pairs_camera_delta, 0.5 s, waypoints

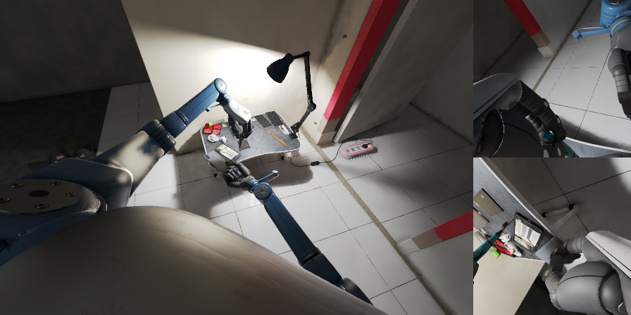R -44 8 976, -62 -77 16, -25 38 89, 0, tips 46 111 135, 41 156 173, 7 57 91, -14 54 83, -31 53 78. L 18 -116 1047, 4 69 72, -91 -27 31, 2, tips 21 -57 176, 34 -79 178, 9 -80 177, -14 -61 79, -32 -60 72. Camera 1115, 0 -65 -76

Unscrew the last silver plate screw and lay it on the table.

R: position x=+0 y=+0 z=+0 rotation rx=+0.0 ry=+0.0 rz=-0.1 thumb thumb_x=+0 thumb_y=+1 thumb_z=+0 index index_x=+0 index_y=+0 index_z=+0 middle middle_x=+0 middle_y=+0 middle_z=+0 ring ring_x=+0 ring_y=+0 ring_z=+0 little little_x=+0 little_y=+0 little_z=+0 | L: position x=+2 y=+0 z=+0 rotation rx=-0.3 ry=+6.8 rz=+8.5 grip=-2 thumb thumb_x=+2 thumb_y=-13 thumb_z=-5 index index_x=-2 index_y=+6 index_z=-2 middle middle_x=+0 middle_y=+6 middle_z=-2 ring ring_x=+0 ring_y=+0 ring_z=+0 little little_x=+1 little_y=+0 little_z=+0
